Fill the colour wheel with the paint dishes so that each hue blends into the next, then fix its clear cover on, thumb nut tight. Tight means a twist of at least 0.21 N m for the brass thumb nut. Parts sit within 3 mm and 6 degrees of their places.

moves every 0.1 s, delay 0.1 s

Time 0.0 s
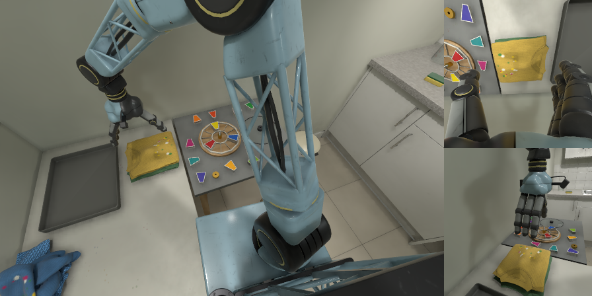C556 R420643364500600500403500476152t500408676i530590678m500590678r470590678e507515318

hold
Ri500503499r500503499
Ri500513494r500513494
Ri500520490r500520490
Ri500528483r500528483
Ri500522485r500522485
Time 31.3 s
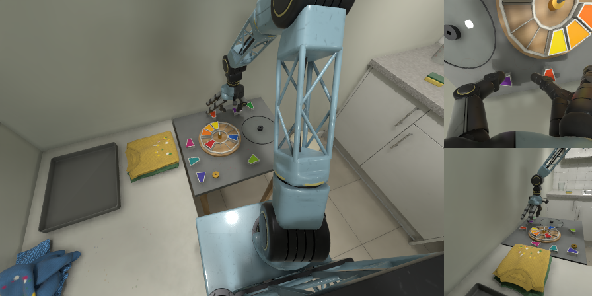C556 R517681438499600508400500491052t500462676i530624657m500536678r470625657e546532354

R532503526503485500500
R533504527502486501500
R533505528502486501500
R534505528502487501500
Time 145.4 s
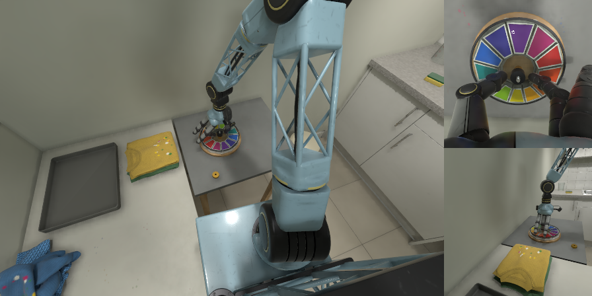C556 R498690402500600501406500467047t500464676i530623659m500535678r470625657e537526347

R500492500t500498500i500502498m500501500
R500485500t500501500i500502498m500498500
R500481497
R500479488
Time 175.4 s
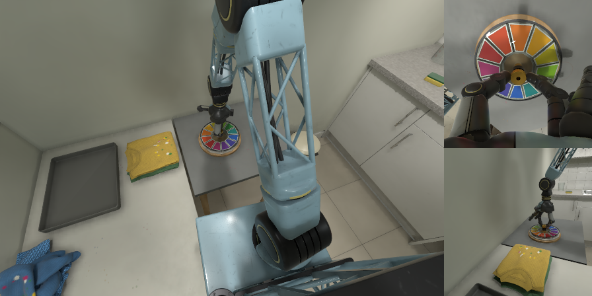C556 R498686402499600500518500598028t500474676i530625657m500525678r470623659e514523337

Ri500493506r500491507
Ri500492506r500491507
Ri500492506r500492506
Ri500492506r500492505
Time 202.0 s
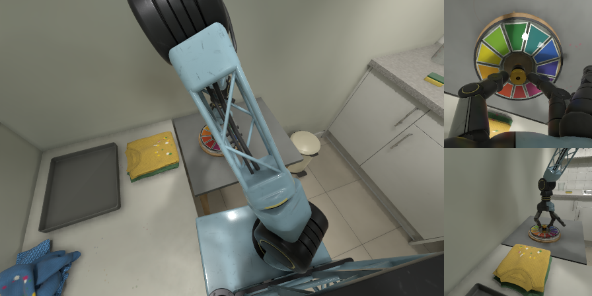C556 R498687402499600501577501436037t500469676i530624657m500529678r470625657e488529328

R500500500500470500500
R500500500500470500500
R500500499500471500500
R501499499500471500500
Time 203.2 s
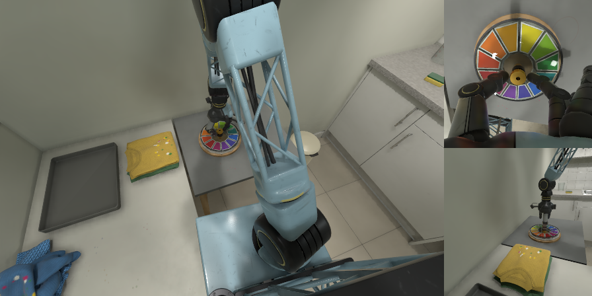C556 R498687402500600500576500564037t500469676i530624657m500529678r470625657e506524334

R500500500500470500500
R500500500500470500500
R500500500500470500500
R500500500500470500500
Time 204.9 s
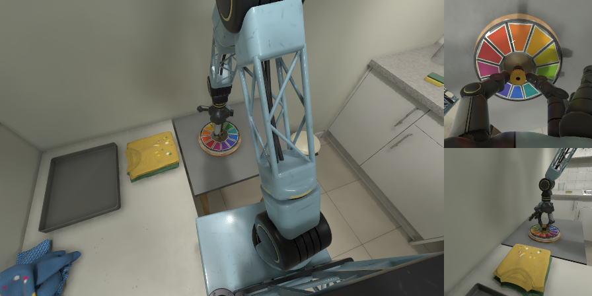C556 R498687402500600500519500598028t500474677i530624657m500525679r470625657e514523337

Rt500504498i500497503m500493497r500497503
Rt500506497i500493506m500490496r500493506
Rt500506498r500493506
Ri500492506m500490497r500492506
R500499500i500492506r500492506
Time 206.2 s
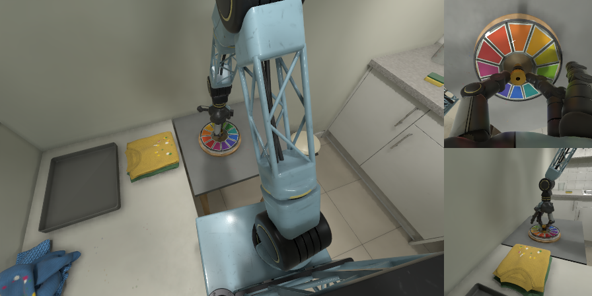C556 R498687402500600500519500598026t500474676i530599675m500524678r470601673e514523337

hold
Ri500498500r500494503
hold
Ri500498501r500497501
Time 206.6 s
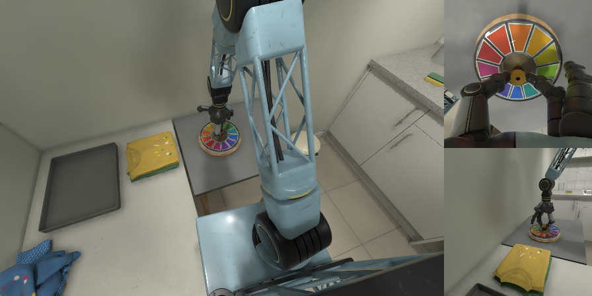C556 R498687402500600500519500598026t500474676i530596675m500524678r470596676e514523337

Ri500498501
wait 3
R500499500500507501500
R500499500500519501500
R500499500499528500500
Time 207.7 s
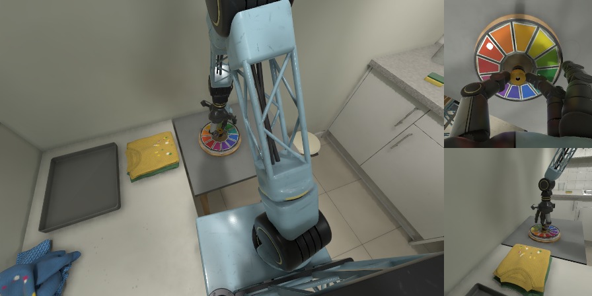C556 R498687402499600500567500575026t500474676i530595676m500524678r470595676e508524335

R500500499500530500500
R500500500500530500500
R500500500500530500500
R500499500500530500500
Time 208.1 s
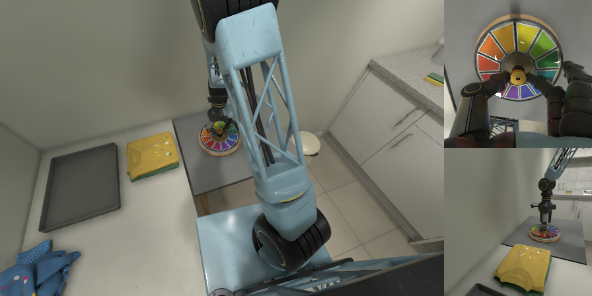C556 R498687402499600500593501537026t500474676i530595676m500524678r470595676e502525333

R500499500500530500500
R500500500500531500500
R500500499500531500500
R500500499500531500500
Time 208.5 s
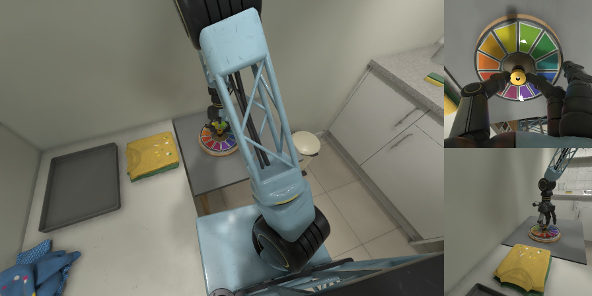C556 R498687402499600501600501490026t500474676i530595676m500524678r470595676e496526331

R500500500499532500500
R500499500499532500500
R500499500500533500500
R500500500500533500500
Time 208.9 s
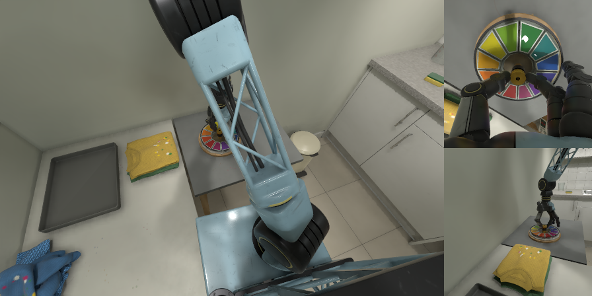C556 R498687402499600500583501444026t500474676i530595676m500524678r470595676e489528329

R500500500500534500500
R500500500500535500500
R500500500500535500500
R500500500500535500500
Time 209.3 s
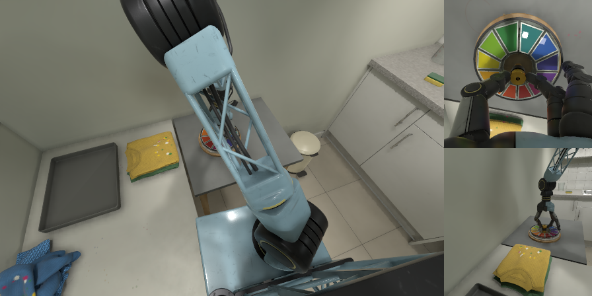C556 R498687402499600501543501410026t500474676i530595676m500524678r470595676e481532327

R500500500500535500500
R500500500500535500500
R500500500500532500500
R500500500500518500500
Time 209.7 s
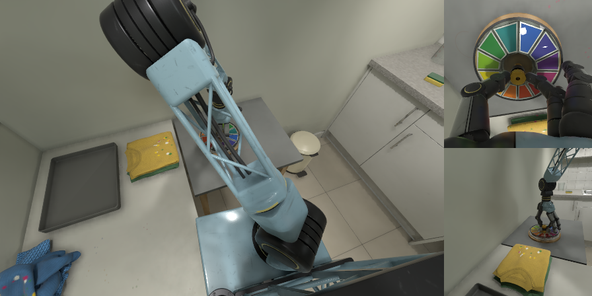C556 R498687402499600501491501400026t500474676i530595676m500524678r470595676e474536324

R500499500500505500500
hold
R500500500500500500500
Rt500504499m500493498
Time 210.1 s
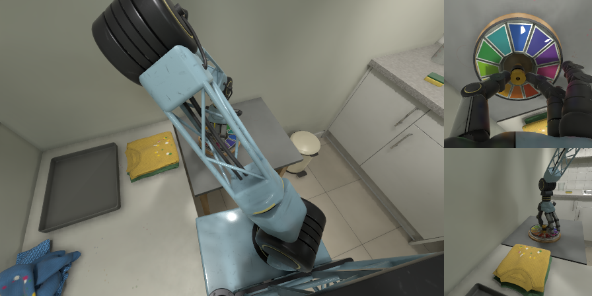C556 R498687402499600501481501402026t500474676i530595676m500524678r470595676e473536324

Rt500501500m500498500
Rt500499500m500501500
hold
Rt500499500m500501500
Rt500499500m500501500
Rt500496500m500503500
Rm500503500
Ri500507497r500507497
Rt500499500i500517491r500518490
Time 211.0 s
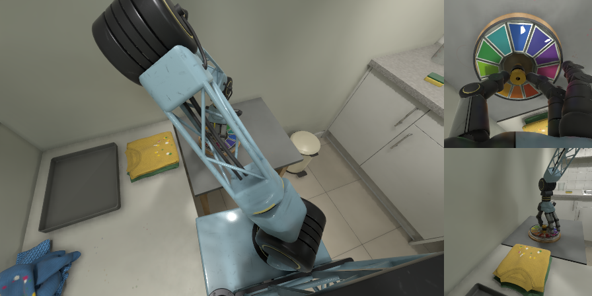C556 R498687402499600501481501402035t500469676i530595676m500528678r470595676e473536324

Ri500522486r500520488
Ri500519487r500518488
Ri500514490r500513491
Ri500508493r500509493
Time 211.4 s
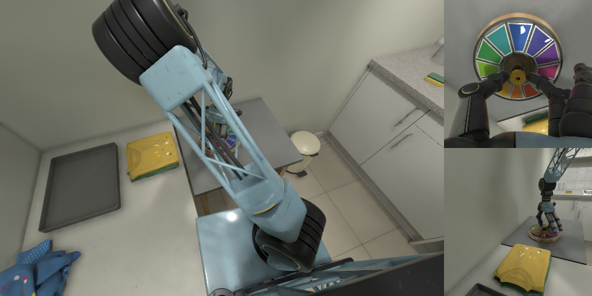C556 R498687402499600501481501402036t500469676i530618663m500528678r470617663e473536324

Ri500504496r500505496
Ri500503498r500502498
Rr500503497
hold
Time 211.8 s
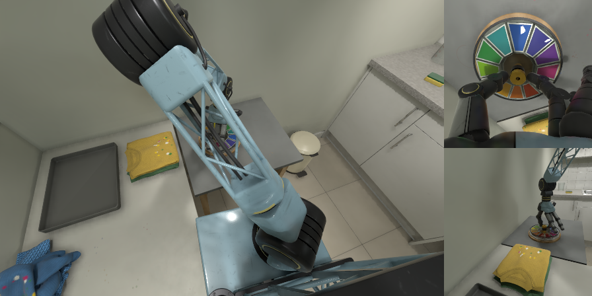C556 R498687402499600501481501402036t500469676i530625657m500528678r470622659e473536324

Rr500503497
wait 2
R500500500500497500500
R500500500500486500500
R501499500500475500500
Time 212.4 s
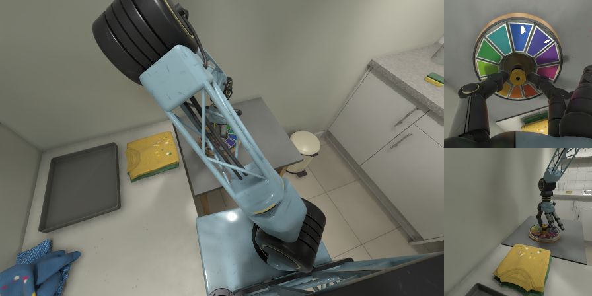C556 R498687402499600501490501401036t500469676i530625657m500529678r470622659e475535324

R501499500500470500500
R500500500500469500500
R500500500500470500500
R500500500500470500500
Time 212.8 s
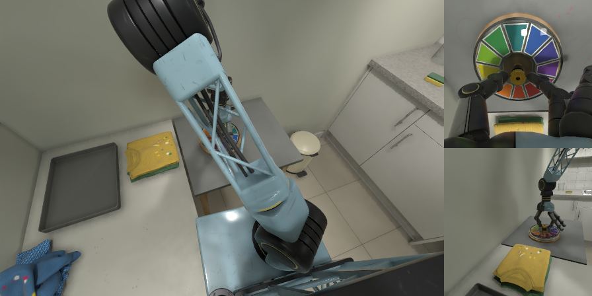C556 R498687402499600500536501407036t500469676i530625657m500529678r470622659e481532327

R500500500500470500500
R500499500500470500500
R500499500501470500500
R501500500501471500500
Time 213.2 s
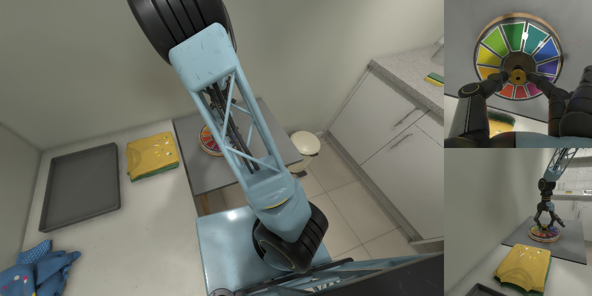C556 R498687402499600501574501433036t500469676i530625657m500529678r470622659e488529328

R500500500500471500500
R500500500500470500500
R500500500500470500500
R500499500500470500500
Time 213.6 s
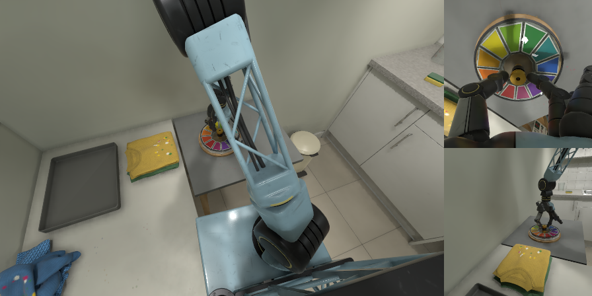C556 R498687402499600500596501473036t500469676i530625657m500529678r470622659e494527331

R500499500500470500500
R501500500500470500500
R501500500500470500500
R500500500500470500500
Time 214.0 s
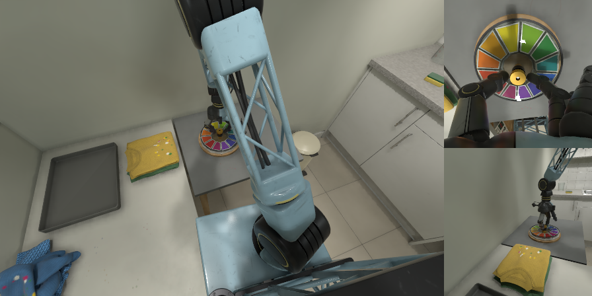C556 R498687402499600500598500519036t500469676i530625657m500529678r470622659e500525333

R500500499500471500500
R501500500500471500500
R500499500500470500500
R500499500500470500500
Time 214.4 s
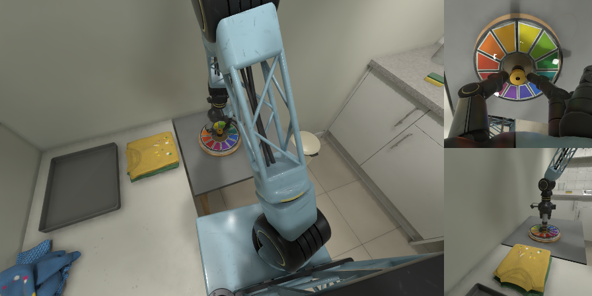C556 R498687402500600500579500561036t500469676i530625657m500529678r470622659e506524334

R500500499500470500500
R500500499500470500500
R500500500500470500500
R500500500500471500500
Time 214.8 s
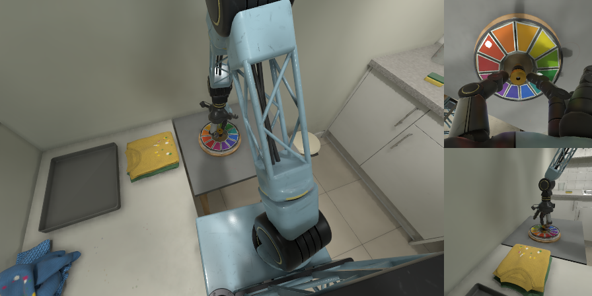C556 R498687402500600500543500590036t500469676i530625657m500529678r470622659e511523336

R500500501500474500500
R500500501500484500500
hold
hold
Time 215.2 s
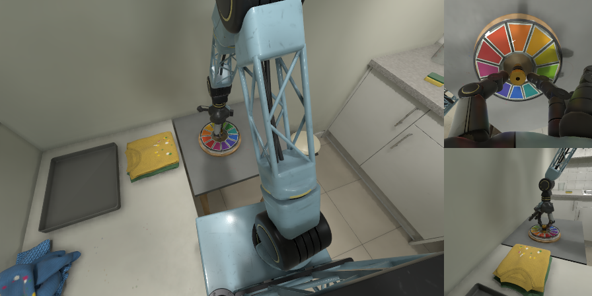C556 R498687402500600500518500598036t500469676i530625657m500529678r470622659e515523337

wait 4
Rt500503500m500497500r500503497
Rt500506500m500494500
hold
Rt500506500m500494500r500503497
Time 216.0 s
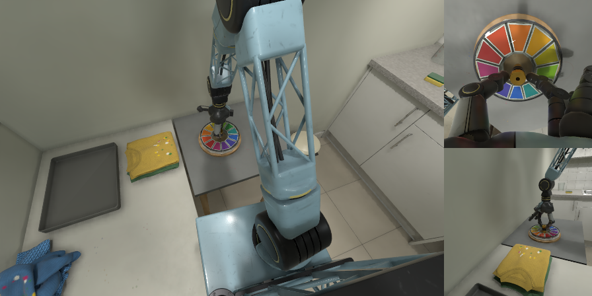C556 R498687402500600500519500598030t500472676i530625657m500525678r470621660e514523337

Rt500502499m500497499
Rt500504498i500497503m500493497r500501499
Rt500506497i500493506m500490496r500497503
Rt500506498i500493506r500493505
R501499499t500506498i500492506m500490497r500492506
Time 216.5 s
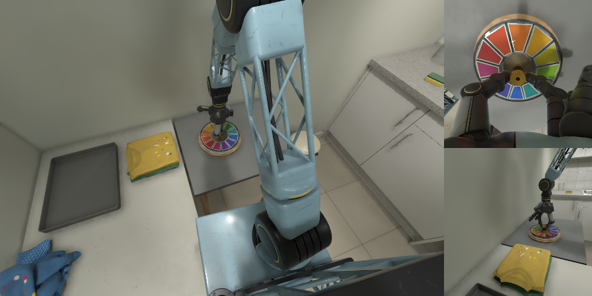C556 R498687402500600500519500598027t500474676i530620661m500523678r470619663e514523337

Ri500492506r500492506
Ri500492506r500492505
R500499500i500492505r500493504
Ri500492505r500496502
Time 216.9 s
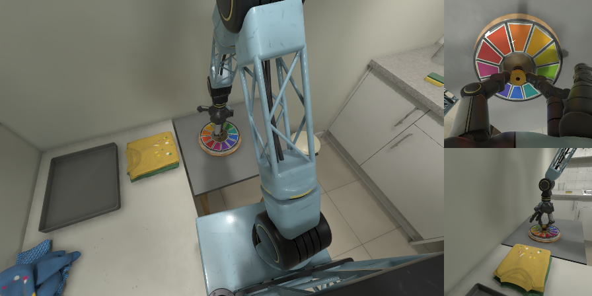C556 R499687402500600500519500598026t500474676i530611668m500523678r470608670e515523337

Ri500493504r500494503
Ri500492504r500493504
hold
Ri500494503r500495502
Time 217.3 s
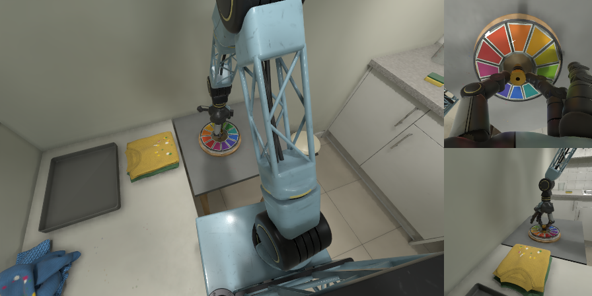C556 R498687402500600500519500598026t500474676i530602673m500523678r470601674e515523337

Ri500494503
hold
Rr500497501
hold
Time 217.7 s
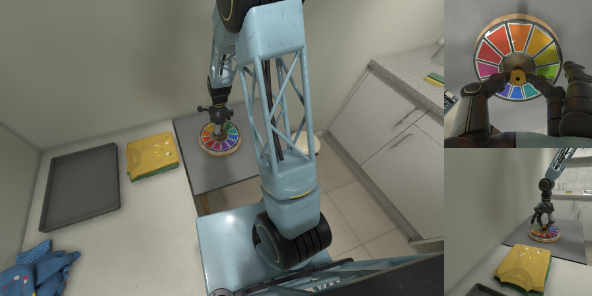C556 R498687402500600500519500598026t500474676i530595676m500523678r470595676e515523337

hold
hold
R500499500500503500500
R500499500500514500500
R500499500499525501500
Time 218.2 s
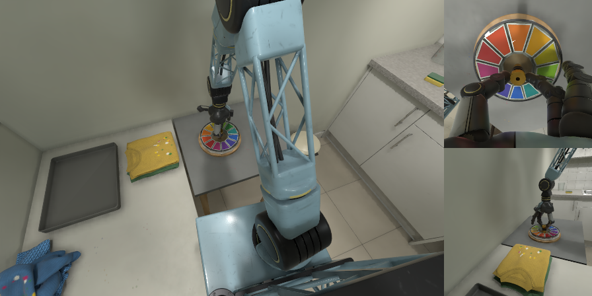C556 R498687402500600500528500596026t500474676i530595676m500523678r470594676e513523337

R501499500499530501500
R501499500500530500500
R500499499500530500500
R500499499500531500500
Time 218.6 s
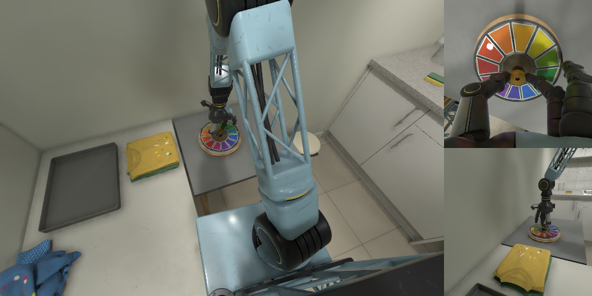C556 R499687402499600500568501574027t500473676i530595676m500523678r470594676e509524336

R500500499500531500500
R500500500500530500500
R500499500500531500500
R500499500500531500500
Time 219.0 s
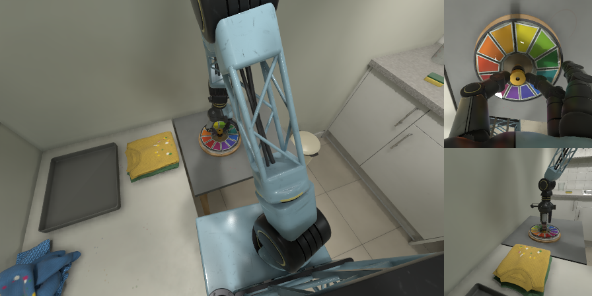C556 R498687402499600500594501534026t500473676i530595676m500523678r470594676e502525333

R500499500500531500500
R500499500500532500500
R500500499500532500500
R500500499499532500500
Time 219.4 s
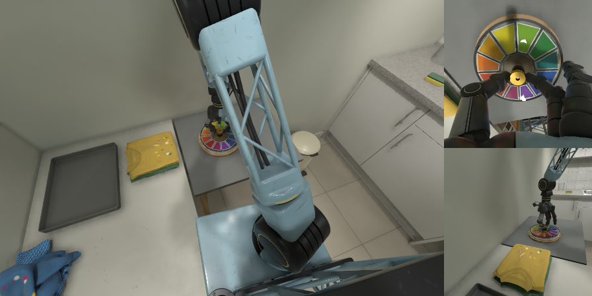C556 R498687402499600501599501486026t500473676i530595676m500523678r470594676e496526331

R501499500499532500500
R500499500500533500500
R500500500500533500500
R500500500500533500500
